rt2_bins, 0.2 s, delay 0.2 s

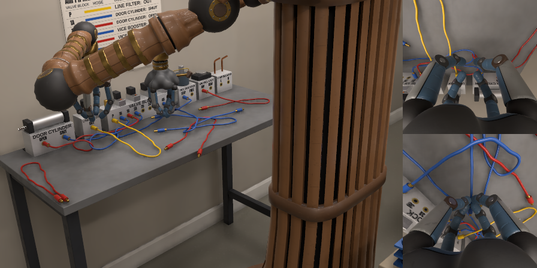R 651 0 64, 0 0 -100, -29 96 0, 0, tips 0 -9 179, 15 3 180, 4 11 174, -12 -2 174. L 649 306 148, 5 0 -100, -71 70 -3, 33, tips 0 26 179, 26 0 179, 0 -27 179, -27 0 179. Base. Camera -836 1109 766, 69 -60 -40, -67 -74 -4

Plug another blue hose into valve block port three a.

0 128 128 128 128 128 128 255 128 128 128 128 128 128 128 128 128 128 128 128 128 128 128 128 128 128 212 128 128 128 128 128 128 128 128 128 128 128 128 128 128 128
